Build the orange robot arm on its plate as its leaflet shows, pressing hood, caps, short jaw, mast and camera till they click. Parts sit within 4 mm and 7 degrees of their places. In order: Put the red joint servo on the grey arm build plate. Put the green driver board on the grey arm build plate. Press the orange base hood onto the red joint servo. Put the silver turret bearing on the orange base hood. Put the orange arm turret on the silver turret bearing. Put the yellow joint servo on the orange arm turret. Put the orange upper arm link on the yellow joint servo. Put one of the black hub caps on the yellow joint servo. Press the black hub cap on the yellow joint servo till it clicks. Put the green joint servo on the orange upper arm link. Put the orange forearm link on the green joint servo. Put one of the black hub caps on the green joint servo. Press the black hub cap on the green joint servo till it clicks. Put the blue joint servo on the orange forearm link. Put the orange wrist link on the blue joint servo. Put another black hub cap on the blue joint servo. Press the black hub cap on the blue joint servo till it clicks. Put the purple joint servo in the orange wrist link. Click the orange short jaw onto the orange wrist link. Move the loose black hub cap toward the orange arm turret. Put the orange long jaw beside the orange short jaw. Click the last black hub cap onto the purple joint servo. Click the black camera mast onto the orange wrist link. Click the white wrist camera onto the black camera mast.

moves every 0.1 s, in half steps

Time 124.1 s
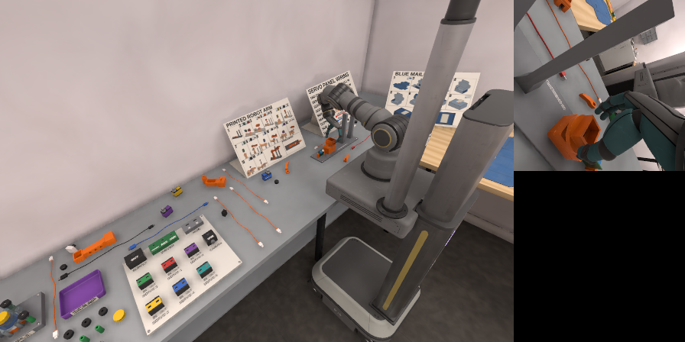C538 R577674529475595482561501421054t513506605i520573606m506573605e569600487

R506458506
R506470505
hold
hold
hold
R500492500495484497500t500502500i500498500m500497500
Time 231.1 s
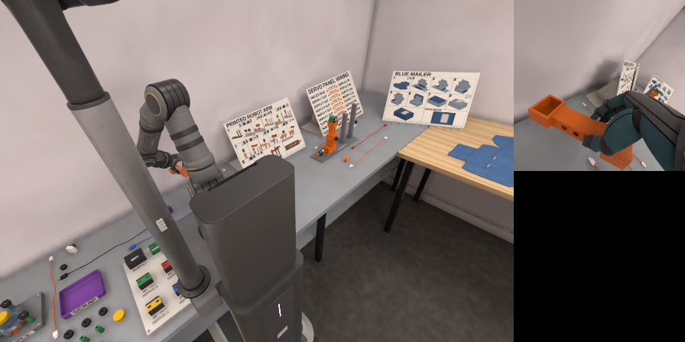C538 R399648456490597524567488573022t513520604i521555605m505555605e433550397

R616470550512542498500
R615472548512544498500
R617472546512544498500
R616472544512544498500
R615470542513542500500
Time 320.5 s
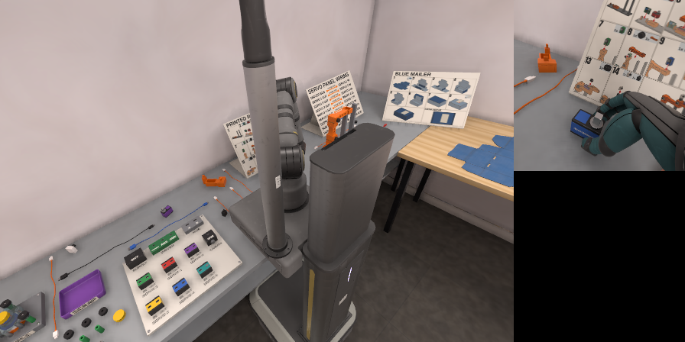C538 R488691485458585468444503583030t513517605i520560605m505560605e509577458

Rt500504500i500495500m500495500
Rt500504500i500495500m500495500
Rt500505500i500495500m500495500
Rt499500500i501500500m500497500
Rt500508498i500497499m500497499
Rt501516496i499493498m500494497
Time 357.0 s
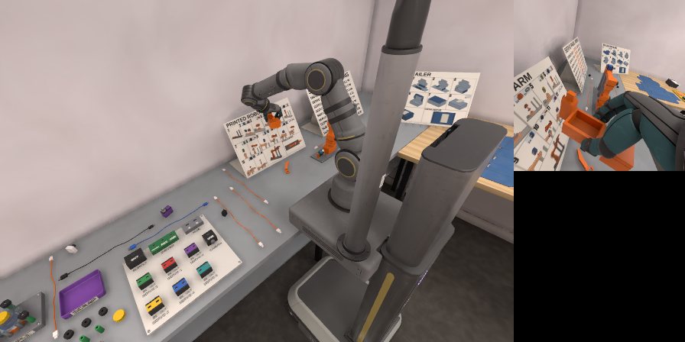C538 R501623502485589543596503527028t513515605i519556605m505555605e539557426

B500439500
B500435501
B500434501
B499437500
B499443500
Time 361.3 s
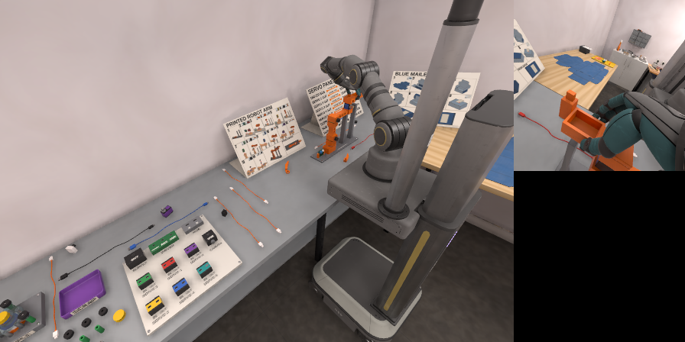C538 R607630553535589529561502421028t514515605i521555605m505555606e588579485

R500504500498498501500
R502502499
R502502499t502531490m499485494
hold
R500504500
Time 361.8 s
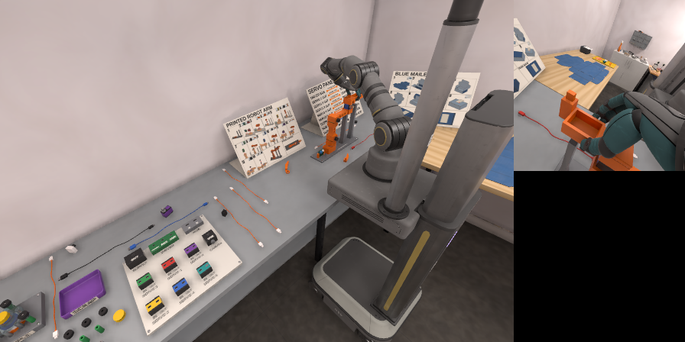C538 R608631553534589529562501422028t514515605i521555605m505555606e588580485

R498504501
R498506501
R500504500
R500508500
R500510500
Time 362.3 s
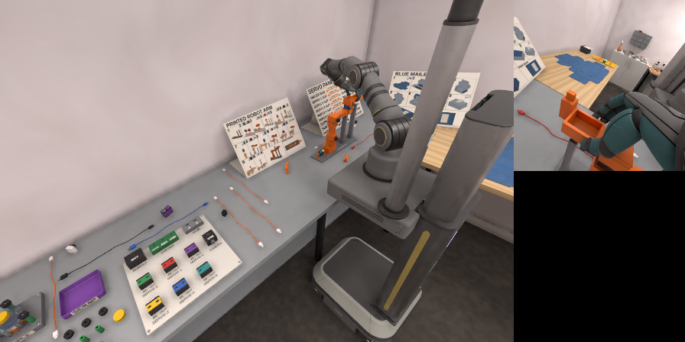C538 R607632553534589529562501421028t513515605i521555605m505555606e588580485

R500512500500498500500
R500512500
R500512500
R500512500
R500512500
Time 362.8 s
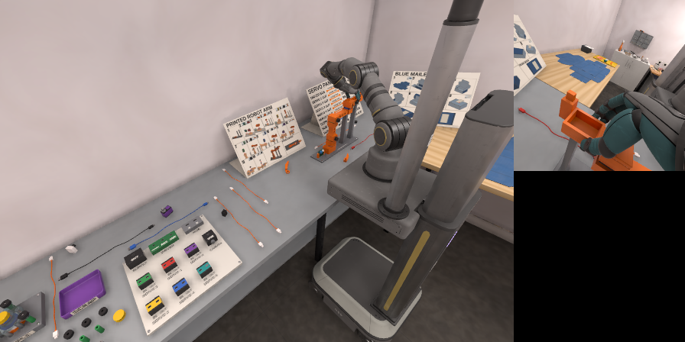C538 R607635553534589529563501422028t513515605i521555605m505555606e588580485

R500510500
R500508500
hold
R500502500t501531490
hold
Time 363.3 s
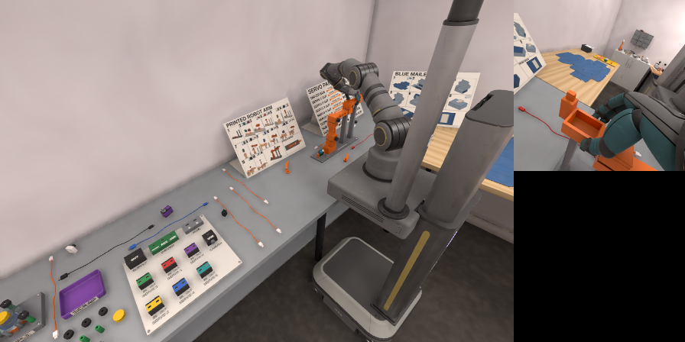C538 R607637553534589529563501422028t513515605i521555605m505555606e588581485

hold
Rt501524494i498489497m500488496
Rt500508499i499496499m500496499
Rt500499500i500501500m500501500
Rt500499500
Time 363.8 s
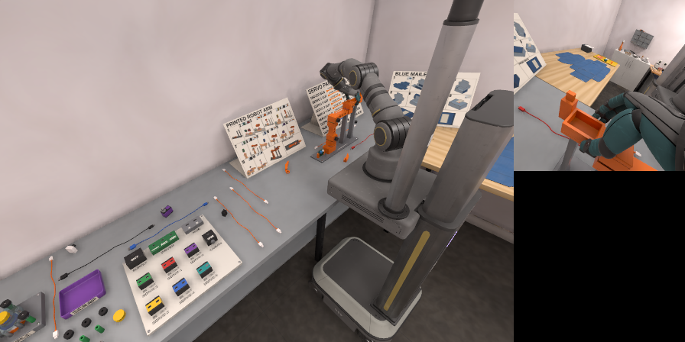C538 R607637553534589529563501422031t513513605i520557605m505557606e588581485

Rt500499500i500502500m500502500
Rt500498500i500502500m500502500
Rt500496499i500507499m500507499
Rt500493499i500511500m500512499
Rt500496500m500510499
Rt499500500
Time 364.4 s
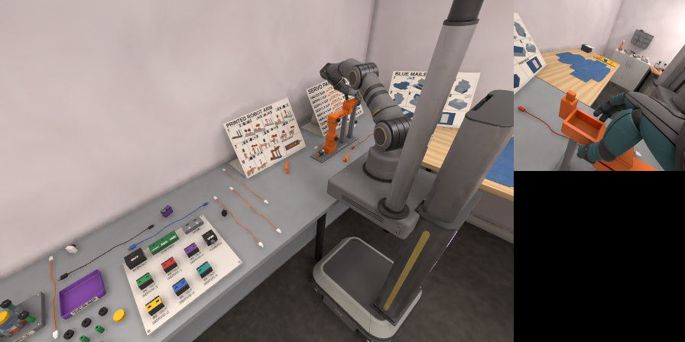C538 R607637553534589529563501422049t513507604i520568605m505568605e588581485

R500496500t500502500
R497484497
R492470494
R489460493t500501500
R489462493
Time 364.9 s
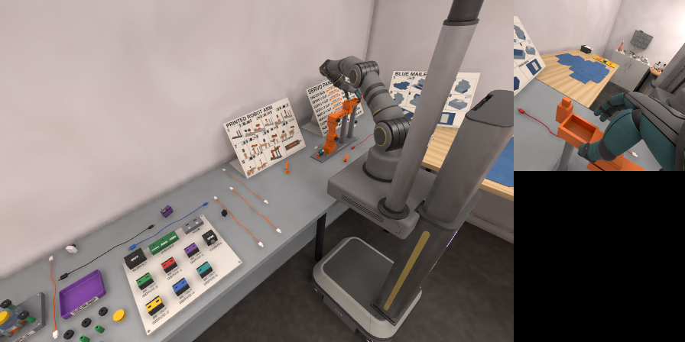C538 R606632552534589529563501422048t513509604i520569605m505569605e588579484

R494472495
hold
hold
hold
R508492493497484499500t500503500i500497500m500497500
R518486484495470497500t500505500i500495500m500495500
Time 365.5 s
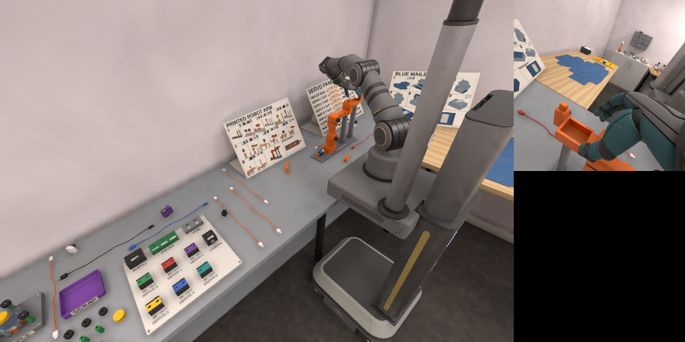C538 R606629551534589529564501423046t513510604i520569605m505569605e588577483

R527482473492458496500
R532486467491458497500t500507500i499497500
R535490464491456497500t500501500i500499500
R537494465491458497500t500505499i500496499m500497499
R536496466491458497500t500499500i500500499m500499500
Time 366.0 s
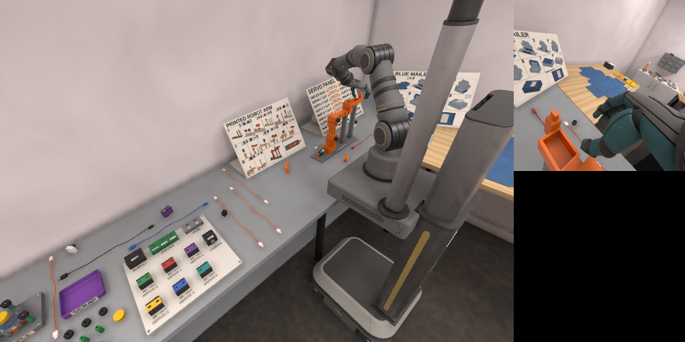C538 R613627545525591534586495449035t513516604i520563605m505564605e591561470

R534498467490458495500i500501500
R532500467490458495500
R530504468491458497500
R528508468491458497500
R525510471491458497500
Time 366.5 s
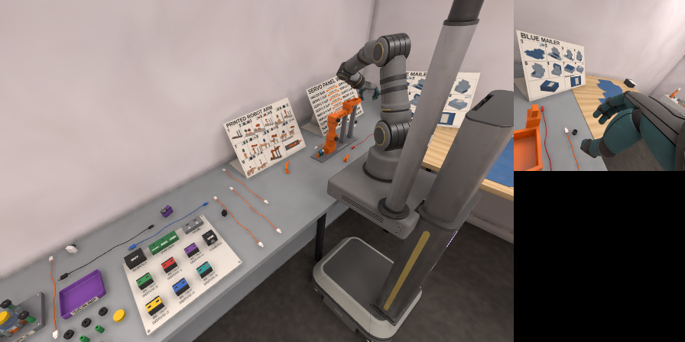C538 R620627537517592534598489481036t513515604i520564605m505564605e595553457

R520514471491458497500
R516516470489458497500
R511520469489458497500
R510524465489458497500
R511526461489458497500
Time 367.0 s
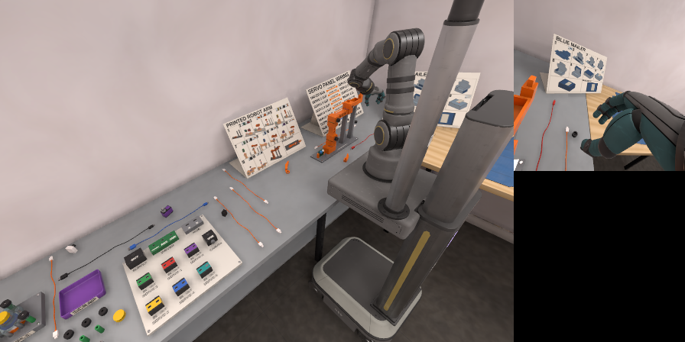C538 R624631530508595531598486515036t513515604i520564605m505564605e598549445

R510526459489462497500
R508518470493474498500
hold
hold
hold
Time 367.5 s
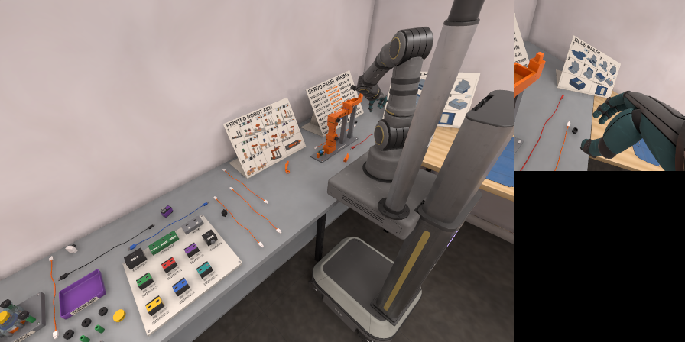C538 R625635524505596527593486533036t513515604i520564605m505564605e599547439

hold
hold
B499497500
B496489500
B491476500
R505502503 B486463500
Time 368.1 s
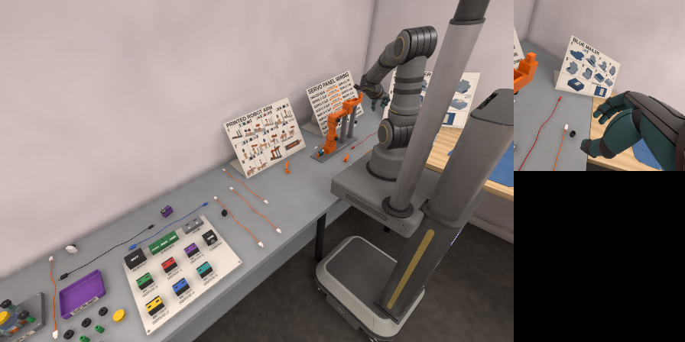C538 R631635526505596527593486533036t513515604i520564605m505564605e603547441

B482453500
B480445500
B478440500
B477438501
B477438501
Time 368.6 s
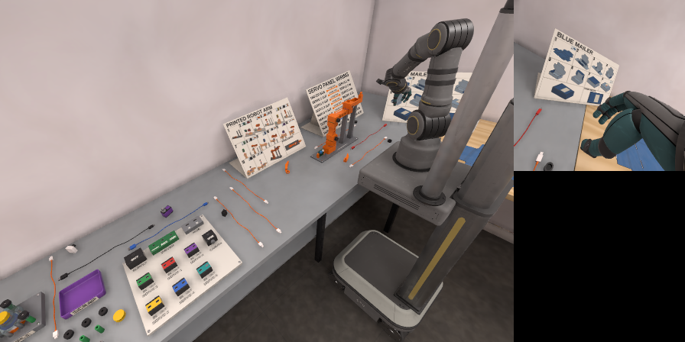C538 R661635536504596527593486533036t513515604i520564605m505564605e632547450

B478442500
B480448500
B484457500
B488468500
B493481500
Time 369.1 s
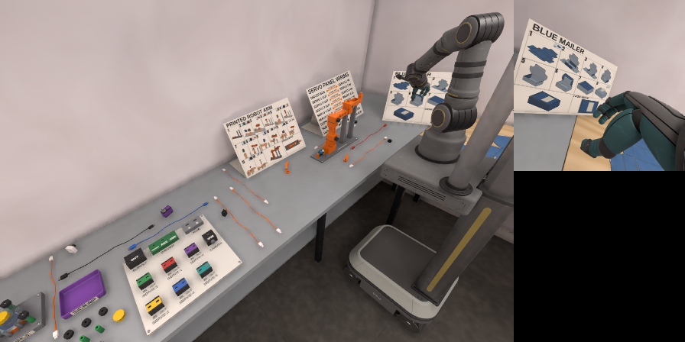C538 R685635544504596527593487533036t513515604i520564605m505564605e657547458

hold
hold
hold
hold
hold
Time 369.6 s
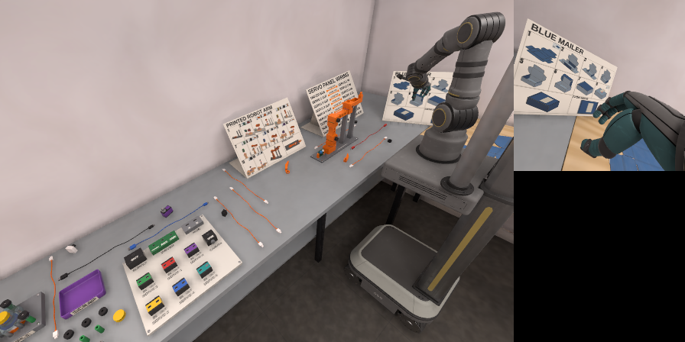C538 R685635544504596527593486533036t513515604i520564605m505564605e658547458

R486504521494486500500
R469508543487472500500
R456524566483460499500
R450538581484458501500
R449550591485458500500
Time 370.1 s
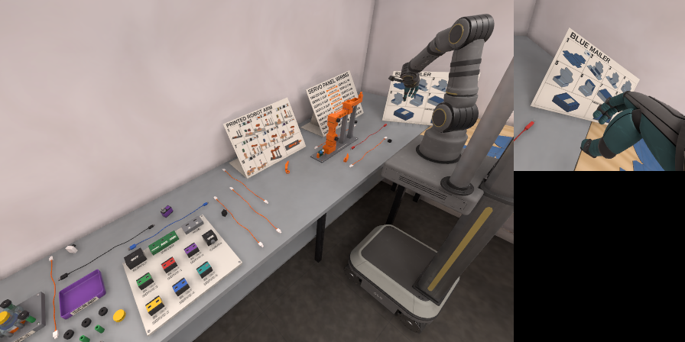C538 R678639553500598519585490552036t513515604i520564605m505564605e658549467

R449552599488458502500
R452554603490456501500
R453554605492456500500
R453556605494456500500
R451554605494456500500
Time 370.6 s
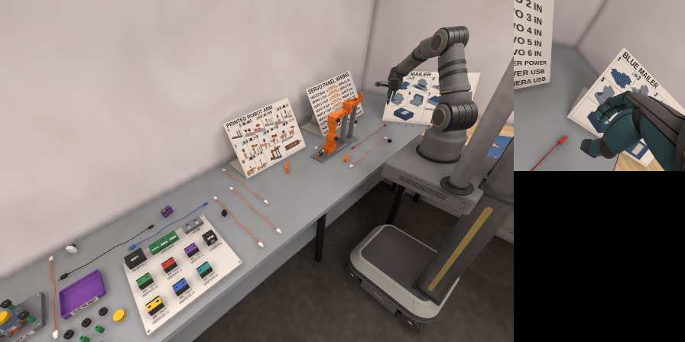C538 R666652579495600508560497580036t513515604i520564605m505564605e658559487

R450554603496454499500
R449552598496454499500
R444554591496454499500
R437554582496456499500
R427560569497456499500
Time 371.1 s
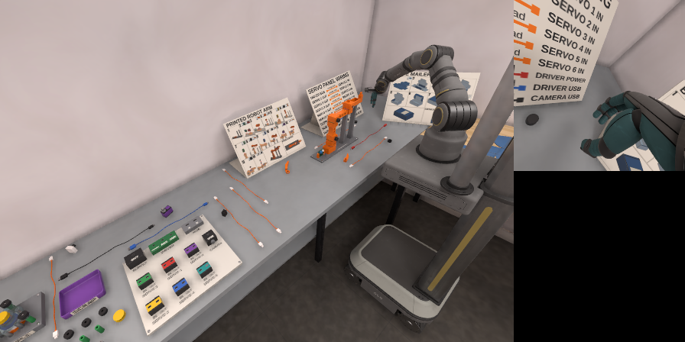C538 R653665600495600501528501596036t513515604i520564605m505564605e663578504

R418564555497458499500
R420566531499462496500
R426564510499468498500
R444554496499476498500
R466544492500484500500
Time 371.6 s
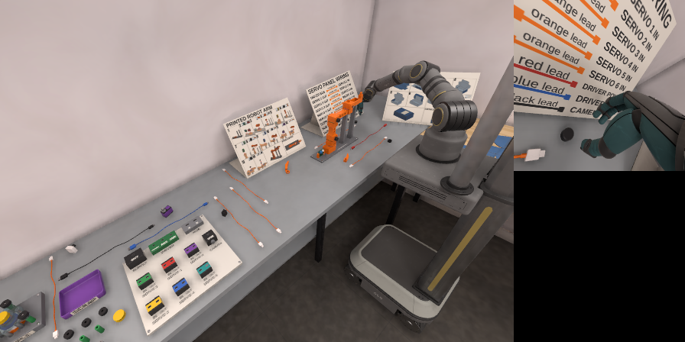C538 R637679604497600497503503600036t513515604i520564605m505564605e661595511

R486526496500492500500
hold
hold
hold
R498524501
R496548501
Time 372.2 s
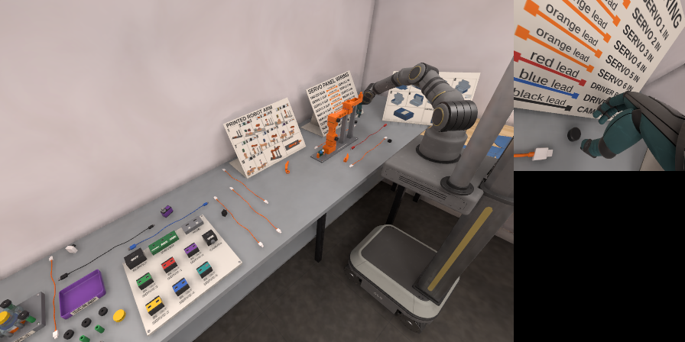C538 R636682604497600498501502600036t513515604i520564605m505564605e661597512

R496560499
R496548501
R500534500
R500526500
R500516500
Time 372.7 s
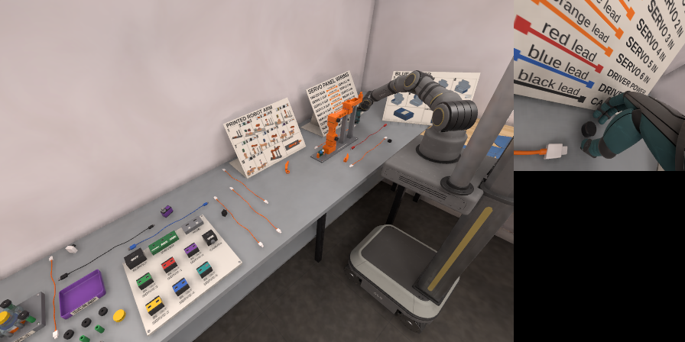C538 R636692604497600497501503600036t513515604i520564605m505564605e659605513

hold
hold
hold
Rt500505500i500495500m500495500
R498500501
Ri500495500
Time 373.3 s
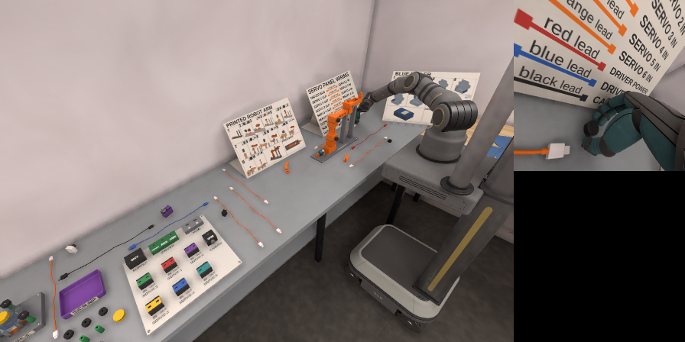C538 R635693604497600498501502600029t513518604i520560605m505560605e659606513

Rt500504500i500495500m500495500
Ri500495500
R500502500t500504500i500495500m500495500
Rt500504500i500495500m501495500
Rt500504500i500495500m501495500
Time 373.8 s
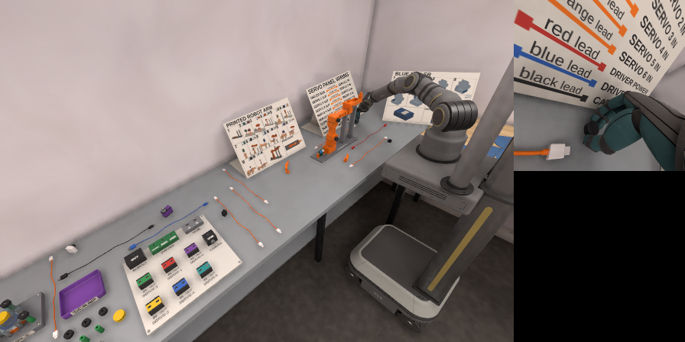C538 R635693604497600498501502600019t513522605i520554606m505553605e659606513

Rt500504500i500494500m500495500
R500502500t499500500i500498500m500495500
Rt500505499i499497499m500499499
Rt501511497i499495498m500497498
Rt501516495i499493497m499496497
Ri499494498
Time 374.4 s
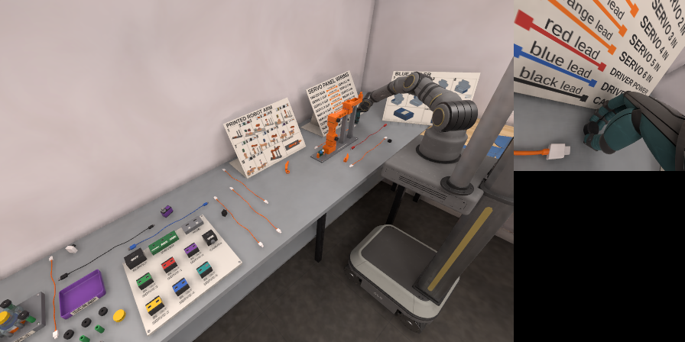C538 R635693604497600498501502600015t513523604i520552605m506550605e659606513

Ri499493498m500495498
Ri498492498
Rt502513497
hold
R500494500
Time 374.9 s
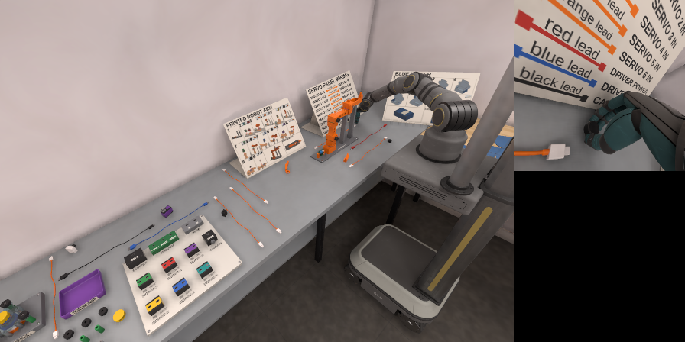C538 R635693604497600498501502600014t512524604i520552605m506550605e659606513

R500482500
R510462497502500493500t503512497i499493498e495462497
R527446494505498482500t502509498i499494498m499496499e487440491
R550436485508496470500
R572432476510494465500
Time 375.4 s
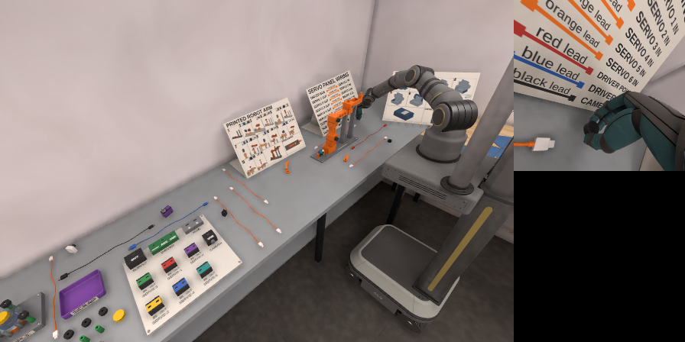C538 R640685603506600500500500600015t513524605i520552606m505550605e657596512

R579430463512490463500t502511497
R578432453513486460500t502512497i499493498
R561436446513484462500t502514496i499492497m500496498
R542446439511482469500
R524454436511478476500t501514496
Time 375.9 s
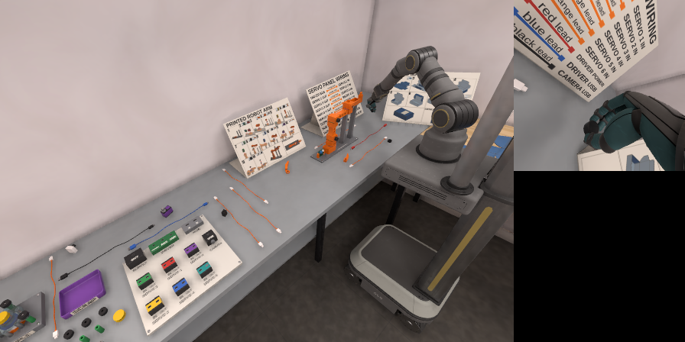C538 R655670594532594513488491599014t513524604i520552605m505549605e648576502

R510458430514474479500
R493454425517468482500
R474454422519464488500
R464458423519460492500
R457464428520460498500
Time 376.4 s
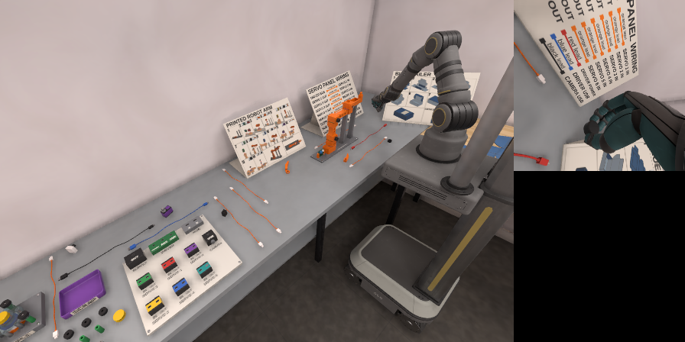C538 R653659578538586534463481591014t512524604i521552605m505549605e657562490

R453466431521462502500
R448468432523462507500
R446470435522462510500
R446472439523464512500
R445474444523464514500e517492482
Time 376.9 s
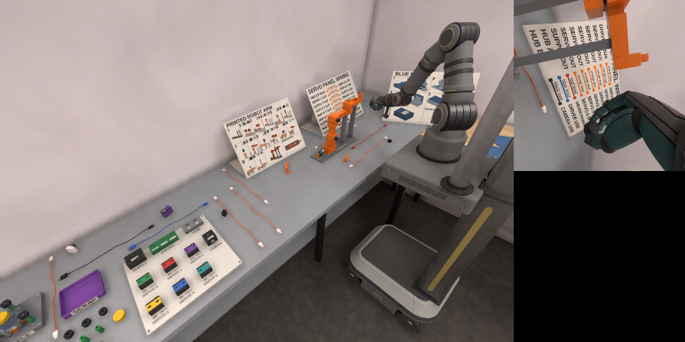C538 R641652563521579557440464572014t512525604i521552605m505549605e662555481

R446476446524466516500
R449478449524466518500
R450480453525468520500
R452482458527470521500
R455482462527470521500
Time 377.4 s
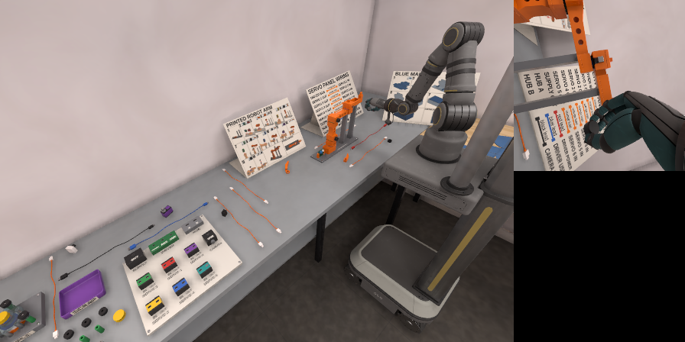C538 R629646552495567574431444546013t512525604i521552605m505549605e665556482

R455482464527470521500
R458484465527472521500
R461486468527472521500e526542549
R462488472528474523500e529548552
R465488475528474523500t503513496i498491497
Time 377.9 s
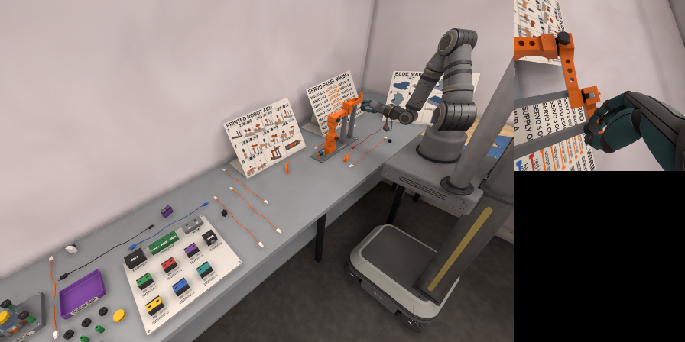C538 R618641544468547582434426517013t512525604i521552605m505549605e669564491

R466488477529476525500
R469488480529476525500
R470492484529476525500t503511497m500498500
R474494489529476525500t502509498i498492498m500499500e511564543
R477498494529478525500e521572540
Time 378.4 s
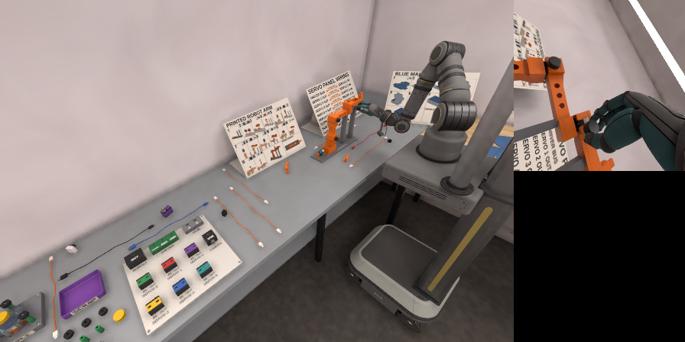C538 R611638539448523582447416491013t513525604i520553605m505549605e671576502

R483498499529482525500e527572533
R490500501520488517500e517550522
hold
hold
hold
